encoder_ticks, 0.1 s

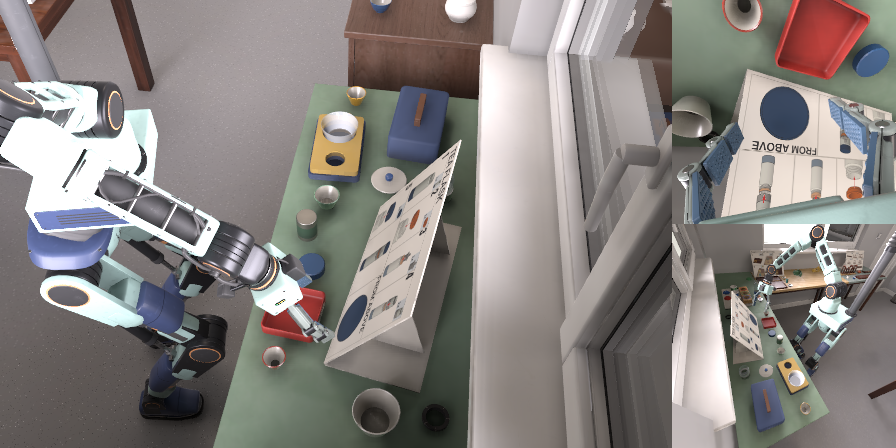R joints 98 47 58 110 -24 31 -50, 421 -342 141, 45 13 -88, -26 97 1, 112. Torso joints 307. Base. Camera 400 -955 1152, 6 62 -78, 99 -10 0
3166,2588,2703,3300,1778,2403,1476,112,307,0,0,2048

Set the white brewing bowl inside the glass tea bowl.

3168,2641,2697,3197,1768,2464,1445,112,308,0,0,2048
